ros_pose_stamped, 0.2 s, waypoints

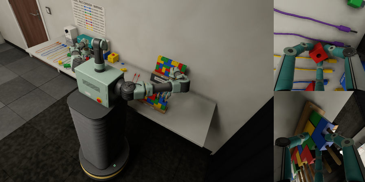R 395 -364 130, -56 1 -83, -83 0 56, 44, tips 0 -37 147, 23 11 147, -25 11 148. L 536 675 25, 16 16 -97, 70 68 22, 32, tips 0 21 144, 22 -11 146, -22 -12 145. Base. Camera -575 -573 1069, 65 32 -69, 52 -85 10
right_pose: {position: {x: 0.3955, y: -0.3641, z: 0.1301}, orientation: {x: 0.675, y: -0.678, z: -0.207, w: 0.204}}
right_gripper: {position: 0.0440}
right_thumb: {thumb_x: 0.0000, thumb_y: -0.0375, thumb_z: 0.1468}
right_index: {index_x: 0.0228, index_y: 0.0111, index_z: 0.1474}
right_middle: {middle_x: -0.0246, middle_y: 0.0114, middle_z: 0.1480}
left_pose: {position: {x: 0.5358, y: 0.6747, z: 0.0249}, orientation: {x: 0.385, y: 0.916, z: 0.104, w: 0.042}}
left_gripper: {position: 0.0315}
left_thumb: {thumb_x: 0.0000, thumb_y: 0.0211, thumb_z: 0.1443}
left_index: {index_x: 0.0223, index_y: -0.0113, index_z: 0.1455}
left_middle: {middle_x: -0.0223, middle_y: -0.0116, middle_z: 0.1454}
base: {forward: 0.0000, left: 0.0000, turn_left: 0.000}

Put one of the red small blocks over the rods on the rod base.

right_pose: {position: {x: 0.4008, y: -0.3640, z: 0.1342}, orientation: {x: 0.675, y: -0.678, z: -0.206, w: 0.204}}
right_gripper: {position: 0.0497}
right_thumb: {thumb_x: 0.0000, thumb_y: -0.0416, thumb_z: 0.1468}
right_index: {index_x: 0.0254, index_y: 0.0138, index_z: 0.1464}
right_middle: {middle_x: -0.0266, middle_y: 0.0141, middle_z: 0.1470}
left_pose: {position: {x: 0.5345, y: 0.6701, z: 0.0534}, orientation: {x: 0.395, y: 0.912, z: 0.103, w: 0.043}}
left_gripper: {position: 0.0162}
left_thumb: {thumb_x: 0.0000, thumb_y: 0.0195, thumb_z: 0.1436}
left_index: {index_x: 0.0073, index_y: -0.0103, index_z: 0.1405}
left_middle: {middle_x: -0.0073, middle_y: -0.0090, middle_z: 0.1403}
base: {forward: 0.0000, left: 0.0002, turn_left: 0.000}
